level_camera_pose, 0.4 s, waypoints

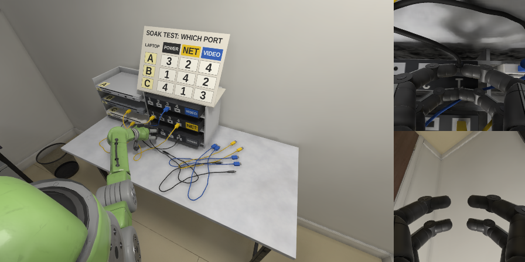R 573 396 177, 53 79 31, -50 0 86, 20, tips 18 -18 131, 18 18 130, -18 18 131, -18 -18 131. L -243 634 723, 37 52 77, -90 0 44, 5, tips 19 10 131, 18 -11 132, -18 -5 130, -18 5 130. Base. Head 25 41. Camera 1499, 0 66 75, 100 0 0
R643599294553579531450500586020t500500500i500500500m500500500r500500500 L439659431537552577410500544005t500500500i500500500m500500500r500500500 B500500500 E500500

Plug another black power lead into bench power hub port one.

R643599294553579531450500586021r500499500 L440658432539546580410500544000t500481485i500529476m500526478r500474478
